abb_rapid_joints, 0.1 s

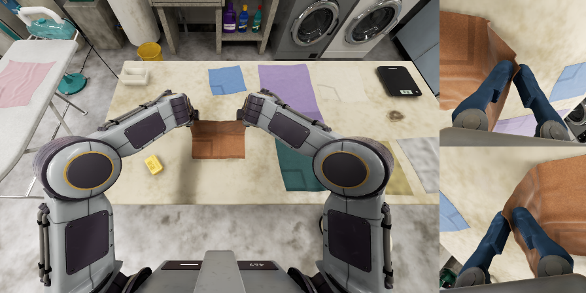R joints 121 0 37 71 42 -28 -103, 535 -105 957, 31 0 -95, -95 0 -31, 1. L joints 124 1 32 74 37 -29 -101, 534 121 957, 31 0 -95, 95 0 31, 2. Torso joints 461. Base. Head 0 69. Camera 216 0 1478, 36 0 -93, 0 -100 0
T_ROB_R: MoveAbsJ [121.4,0.5,37.3,70.8,42.0,-28.2,-103.5], vmax, fine, tool0;
T_ROB_R: g_MoveTo 1.3;
T_ROB_L: MoveAbsJ [123.7,1.1,32.5,73.9,36.7,-29.0,-101.3], vmax, fine, tool0;
T_ROB_L: g_MoveTo 1.8;
Set_torso [461.3];
Set_base [0.0,0.0,0.0];
Set_head [0.1,68.8];

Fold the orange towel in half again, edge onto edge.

T_ROB_R: MoveAbsJ [122.9,3.1,38.8,79.0,41.4,-20.4,-100.5], vmax, fine, tool0;
T_ROB_R: g_MoveTo 0.0;
T_ROB_L: MoveAbsJ [125.4,3.3,33.7,81.7,36.2,-21.3,-98.7], vmax, fine, tool0;
T_ROB_L: g_MoveTo 0.3;
Set_base [0.1,0.0,0.0];
